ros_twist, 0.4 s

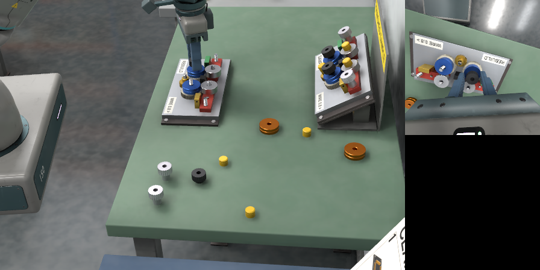R 457 267 61, 0 0 -100, -19 98 0, 33. Base. Camera 502 -984 790, -3 80 -60, 100 -2 -7

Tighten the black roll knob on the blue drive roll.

twist: {linear: {x: 0.001, y: 0.000, z: 0.000}, angular: {x: 0.00, y: 0.00, z: 0.12}}
gripper: {position: 0.033}
cmd_vel: {linear: {x: 0.000, y: 0.000}, angular: {z: 0.000}}
